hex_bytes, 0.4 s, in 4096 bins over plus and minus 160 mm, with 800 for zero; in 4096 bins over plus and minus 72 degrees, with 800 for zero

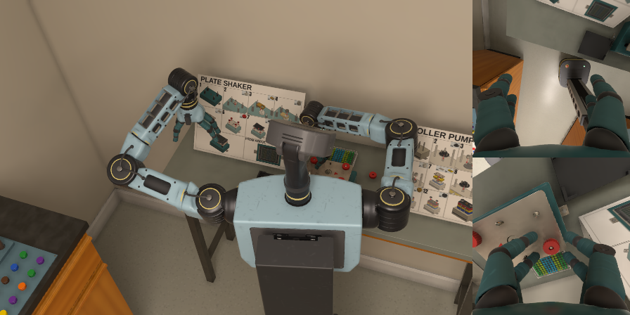R 85 1533 1317, 0 100 0, -71 0 70, 38, tips 19 -28 131, 19 27 131, -19 27 131, -19 -27 131. L -288 1294 1255, 0 100 0, 99 0 -13, 112, tips 19 66 131, 19 -66 131, -19 -66 131, -19 66 131. Base. Camera 1638, -9 75 66, 99 12 0

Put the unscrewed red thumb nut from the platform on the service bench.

7747EC7F980380088CA6B800800800800800800800800800800800800800800800800800800000800800800800800800800800800800800800800800800
